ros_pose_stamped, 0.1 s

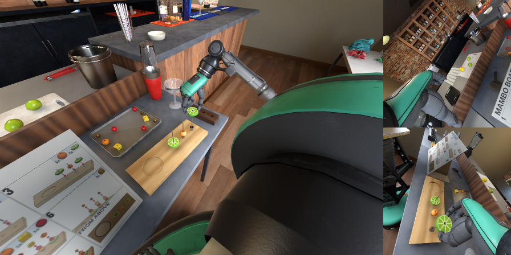R 383 -356 146, -7 1 -100, 26 97 -1, 26, tips 16 19 124, 15 74 126, 6 45 62, -10 42 56, -22 41 51. L 320 422 454, 35 10 -93, -91 28 -31, 96, tips 15 12 123, 21 -106 124, 4 -106 125, -13 -107 122, -28 -104 102. Base. Head -43 46. Camera 79 -55 508, 48 -47 -74, -68 -73 3
right_pose: {position: {x: 0.3832, y: -0.3561, z: 0.1463}, orientation: {x: -0.130, y: -0.991, z: 0.001, w: 0.037}}
right_gripper: {position: 0.0257}
right_thumb: {thumb_x: 0.0156, thumb_y: 0.0191, thumb_z: 0.1245}
right_index: {index_x: 0.0152, index_y: 0.0744, index_z: 0.1256}
right_middle: {middle_x: 0.0062, middle_y: 0.0452, middle_z: 0.0624}
right_ring: {ring_x: -0.0101, ring_y: 0.0423, ring_z: 0.0561}
right_little: {little_x: -0.0217, little_y: 0.0414, little_z: 0.0512}
left_pose: {position: {x: 0.3202, y: 0.4222, z: 0.4538}, orientation: {x: -0.597, y: 0.781, z: -0.065, w: 0.172}}
left_gripper: {position: 0.0960}
left_thumb: {thumb_x: 0.0151, thumb_y: 0.0120, thumb_z: 0.1231}
left_index: {index_x: 0.0211, index_y: -0.1057, index_z: 0.1242}
left_middle: {middle_x: 0.0040, middle_y: -0.1062, middle_z: 0.1253}
left_ring: {ring_x: -0.0125, ring_y: -0.1069, ring_z: 0.1215}
left_little: {little_x: -0.0281, little_y: -0.1044, little_z: 0.1022}
base: {forward: 0.0000, left: 0.0000, turn_left: 0.000}
head: {pan: -0.746, tilt: 0.798}

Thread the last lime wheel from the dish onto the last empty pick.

right_pose: {position: {x: 0.3832, y: -0.3561, z: 0.1410}, orientation: {x: -0.130, y: -0.991, z: 0.001, w: 0.036}}
right_gripper: {position: 0.0108}
right_thumb: {thumb_x: 0.0163, thumb_y: 0.0291, thumb_z: 0.1231}
right_index: {index_x: 0.0163, index_y: 0.0641, index_z: 0.1244}
right_middle: {middle_x: 0.0062, middle_y: 0.0452, middle_z: 0.0623}
right_ring: {ring_x: -0.0105, ring_y: 0.0418, ring_z: 0.0567}
right_little: {little_x: -0.0213, little_y: 0.0414, little_z: 0.0512}
left_pose: {position: {x: 0.3201, y: 0.4223, z: 0.4538}, orientation: {x: -0.597, y: 0.781, z: -0.065, w: 0.172}}
base: {forward: 0.0001, left: 0.0002, turn_left: 0.000}
